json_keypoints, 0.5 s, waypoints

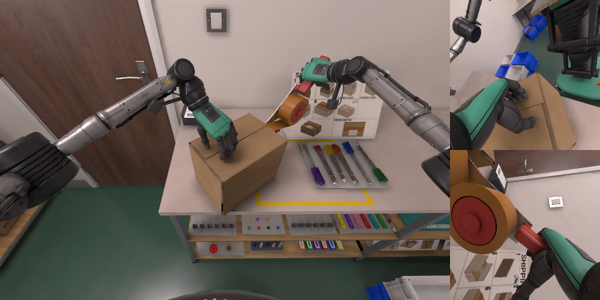R 758 -312 1096, 69 -24 -68, 47 87 17, 49, tips 6 -25 116, 20 41 66, 5 38 66, -8 32 62, -19 31 89. L 464 27 1039, 6 -3 -100, 62 78 1, 43, tips 15 -18 124, 21 -75 125, 4 -76 125, -13 -77 121, -28 -79 109. Base. Head 0 45. Camera 91 -1 1431, 69 0 -72, 0 -100 0
{"right": {"points": [674.8, -282.4, 1177.1, 741.8, -341.9, 1090.0, 774.2, -281.5, 1101.5], "thumb": [6.0, -25.1, 116.2], "index": [19.7, 40.7, 66.1], "middle": [5.4, 38.0, 66.1], "ring": [-8.3, 32.3, 62.1], "little": [-19.3, 31.5, 89.4]}, "left": {"points": [456.8, 30.9, 1158.8, 483.8, 51.8, 1039.6, 444.7, 2.7, 1038.7], "thumb": [15.2, -18.0, 124.4], "index": [21.0, -75.4, 125.4], "middle": [4.1, -76.2, 124.9], "ring": [-12.6, -77.0, 121.2], "little": [-27.8, -78.9, 109.3]}, "base": [0.0, 0.0, 0.000], "head": [0.000, 0.786]}

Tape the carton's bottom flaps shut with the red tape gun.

{"right": {"points": [675.3, -280.9, 1184.9, 739.7, -340.2, 1095.4, 773.8, -278.7, 1107.7], "thumb": [6.9, -25.9, 116.0], "index": [20.1, 43.3, 59.5], "middle": [5.5, 38.5, 64.7], "ring": [-8.3, 33.8, 58.6], "little": [-18.3, 31.9, 89.4]}, "left": {"points": [457.1, 31.3, 1153.5, 485.6, 53.9, 1034.4, 444.1, 1.7, 1033.2], "thumb": [14.5, -16.9, 124.2], "index": [21.0, -79.5, 126.3], "middle": [4.2, -75.8, 124.9], "ring": [-12.6, -77.1, 121.2], "little": [-27.7, -79.0, 109.3]}}
